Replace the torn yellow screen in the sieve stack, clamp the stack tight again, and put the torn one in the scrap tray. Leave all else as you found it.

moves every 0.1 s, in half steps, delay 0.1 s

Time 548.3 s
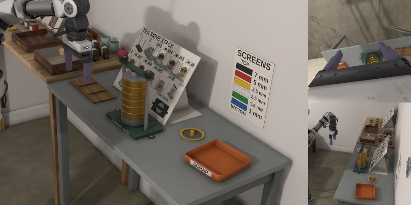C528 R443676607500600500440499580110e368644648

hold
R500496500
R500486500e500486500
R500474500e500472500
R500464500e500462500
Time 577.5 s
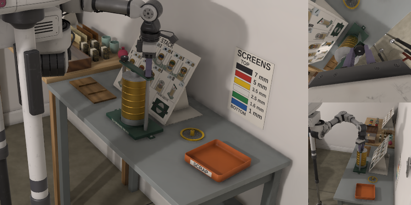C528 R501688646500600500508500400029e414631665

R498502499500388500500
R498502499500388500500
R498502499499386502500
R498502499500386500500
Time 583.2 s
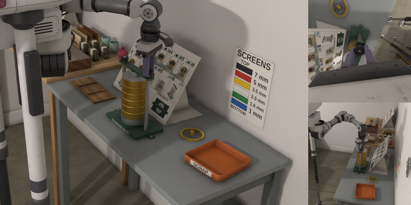C528 R501688646501600500463500407029e414631665

R497500501499388502500
R497500501499386502500
R498500499499386502500
R498500499499388502500
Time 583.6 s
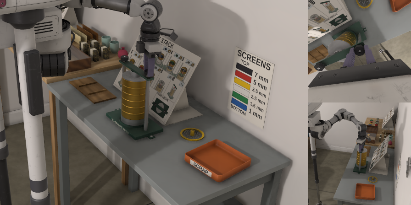C528 R501688646500600500545500411029e414624663

R498500499499388502500e501494498
R498500499499388502500e499504502
R498500499499388502500
R498500499499388502500e499504502
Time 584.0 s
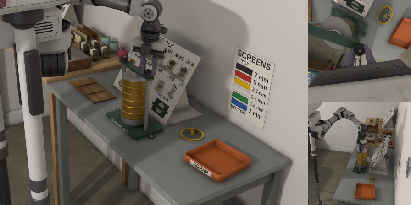C528 R501688646500600500597500475029e414621662

R498500499498388499500e499508502
R498500499498388499500
R500500500499394502500
R500498500499434502500
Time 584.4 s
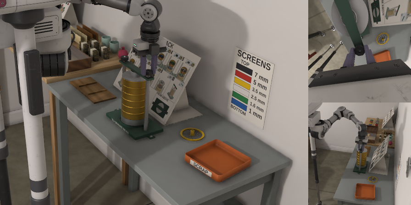C528 R501688646500600500583500556029e414618661

R500496500500478500500
R500496500
R500496500
R500498500500500500500
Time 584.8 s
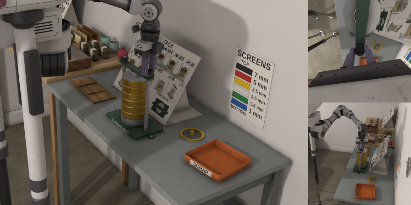C528 R501687646500600500563500578029e414615660

hold
hold
R500486500e497504501
R499470502500502500500e494516506
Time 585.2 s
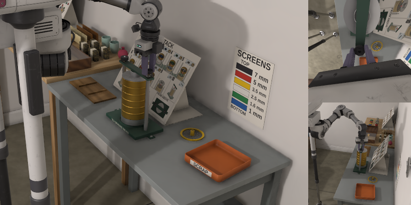C528 R501687646500600500563500578029e414615660

R494452510500508500500e486522508
R483444523500518500500e476512501
R464452546500532500500
R444464569500544500500
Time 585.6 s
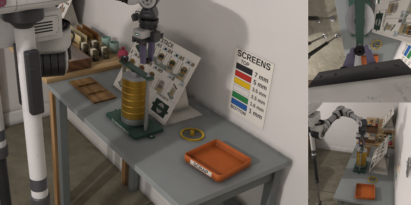C528 R498676649500600500570500571029e411618660

R434482581500552500500
R431498586500558500500e438524486
R431510586500562500500
R431518586502564501500
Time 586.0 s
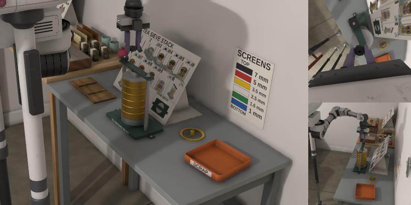C528 R483673667500600499593500537029e397622658

R432526585502566501500
R435532584502568501500
R436536582500570500500
R437540581500572500500
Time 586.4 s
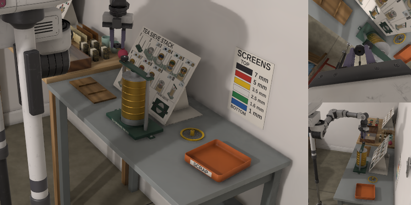C528 R468679685500600499599500488029e387631656

R438546579503572499500
R438550579503572499500
R440556576500572500500
R442560572500570500500
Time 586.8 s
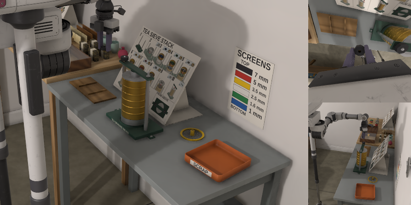C528 R454689703500600499579500438029e381640654

R444566569503570499500
R449572565503568499500
R454578561500566500500
R458586554500564500500
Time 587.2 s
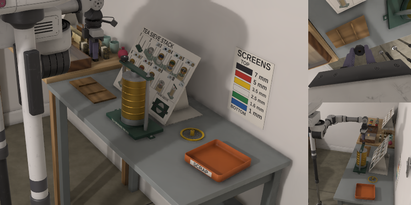C528 R442704717500600499538499408029e380648654

R464594546503562499500
R472598537503558499500
R484600525501552498500
R492596512500544500500
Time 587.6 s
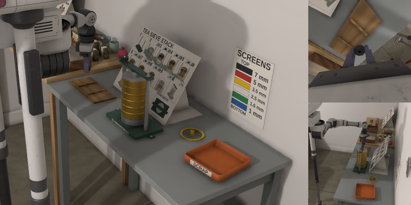C528 R434725726500600499494499400029e382657655

R500576504502530501500
R502550501503514499500
R500524500
R500508500500500500500
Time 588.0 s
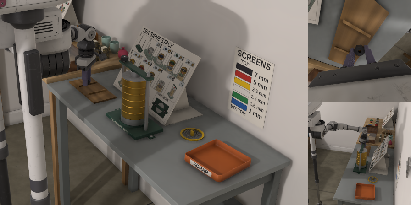C528 R434740727500600500476500403029e384665655

R500500500e501508498
hold
hold
R499514502
